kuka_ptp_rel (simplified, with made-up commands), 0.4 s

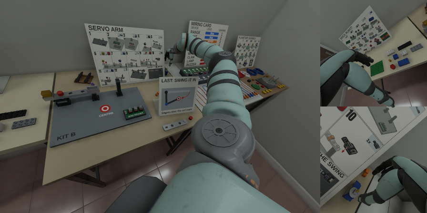R joints 76 92 -77 49 -80 51 160, 568 -689 900, 2 -1 -100, 93 -37 3, 35, tips 13 6 105, 13 72 106, 5 37 62. L joints 106 89 -54 118 123 -107 90, 492 252 1101, 0 0 -100, -100 0 0, 81, tips 13 10 103, 18 -89 104, 3 -90 105. Torso joints 154. Base. Head -49 41. Camera 174 -65 1262, 32 -57 -75, -73 -66 19

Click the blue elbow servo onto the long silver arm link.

R: PTP_REL {A1 -2.20, A2 -1.06, A3 0.22, A4 -0.34, A5 1.46, A6 -2.27, A7 0.50}
R: GRIP(34.8)
